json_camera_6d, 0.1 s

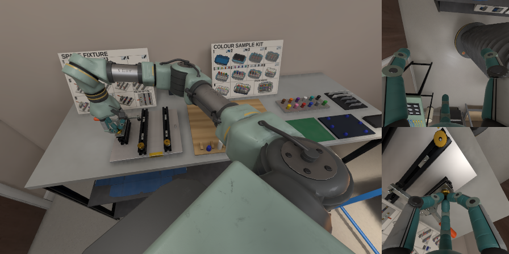R -297 2 576, -1 65 76, -89 34 -31, 6, tips 0 -12 146, 9 7 146, -9 6 146. L -436 221 109, 0 66 75, 73 -51 45, 142, tips 0 82 147, 71 -41 147, -71 -41 147. Base. Head -43 49. Camera 552, 0 -66 -75
{"right": {"position": [-0.297, 0.002, 0.576], "rotation": [0.456, 0.677, -0.578, -0.890, 0.336, -0.309], "gripper": 0.006, "thumb": [0.000, -0.012, 0.146], "index": [0.009, 0.007, 0.146], "middle": [-0.009, 0.006, 0.146]}, "left": {"position": [-0.436, 0.221, 0.109], "rotation": [-0.679, -0.553, 0.482, 0.734, -0.512, 0.447], "gripper": 0.142, "thumb": [0.000, 0.082, 0.147], "index": [0.071, -0.041, 0.147], "middle": [-0.071, -0.041, 0.147]}, "base": [0.000, 0.000, 0.000], "head": [-0.744, 0.851]}

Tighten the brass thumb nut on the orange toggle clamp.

{"right": {"position": [-0.295, 0.008, 0.581], "rotation": [-0.050, 0.751, -0.658, -0.999, -0.039, 0.030], "gripper": 0.009, "thumb": [0.000, -0.012, 0.147], "index": [0.009, 0.008, 0.148], "middle": [-0.012, 0.005, 0.147]}, "left": {"position": [-0.437, 0.221, 0.109], "rotation": [-0.679, -0.554, 0.482, 0.734, -0.511, 0.447], "gripper": 0.142, "thumb": [0.000, 0.082, 0.147], "index": [0.071, -0.041, 0.147], "middle": [-0.071, -0.041, 0.147]}, "base": [0.000, 0.000, 0.000], "head": [-0.744, 0.851]}
